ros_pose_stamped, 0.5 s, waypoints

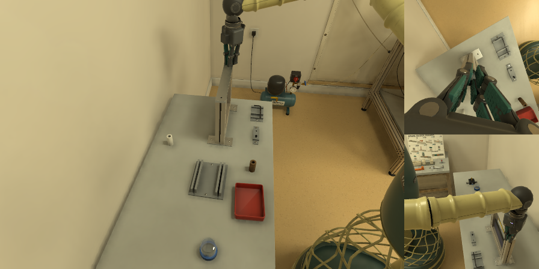R 792 -461 258, 0 0 -100, -82 57 0, 8. Base. Camera 530 510 799, 28 -65 -71, -93 -36 -3
pose: {position: {x: 0.7916, y: -0.4614, z: 0.2579}, orientation: {x: -0.466, y: 0.885, z: 0.000, w: 0.000}}
gripper: {position: 0.0085}
base: {forward: 0.0000, left: 0.0000, turn_left: 0.000}

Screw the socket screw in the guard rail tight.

pose: {position: {x: 0.7854, y: -0.4506, z: 0.2603}, orientation: {x: 0.020, y: 1.000, z: 0.000, w: 0.001}}
gripper: {position: 0.0000}
base: {forward: 0.0002, left: 0.0000, turn_left: 0.000}
